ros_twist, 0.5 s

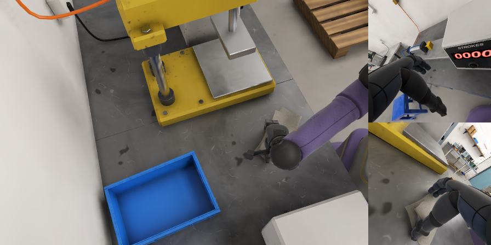R 227 -446 14, -3 -1 -100, -95 -32 3, 83, tips 18 -14 103, 26 88 106, 7 88 106. L 353 -41 226, -8 0 -100, -100 0 8, 83, tips 17 11 104, 26 -92 107, 7 -92 107. Camera 618 -421 868, -35 -30 -89, -48 87 -11

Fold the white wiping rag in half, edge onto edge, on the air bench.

right_twist: {linear: {x: -0.001, y: 0.001, z: 0.000}, angular: {x: 0.00, y: 0.00, z: 0.00}}
right_gripper: {position: 0.004}
right_thumb: {thumb_x: 0.001, thumb_y: 0.074, thumb_z: -0.010}
right_index: {index_x: 0.000, index_y: -0.052, index_z: -0.009}
right_middle: {middle_x: 0.000, middle_y: -0.050, middle_z: -0.003}
left_twist: {linear: {x: 0.000, y: 0.000, z: 0.000}, angular: {x: 0.00, y: 0.00, z: 0.00}}
left_gripper: {position: 0.083}
left_thumb: {thumb_x: 0.000, thumb_y: 0.000, thumb_z: 0.000}
left_index: {index_x: 0.000, index_y: 0.000, index_z: 0.000}
left_middle: {middle_x: 0.000, middle_y: 0.000, middle_z: 0.000}
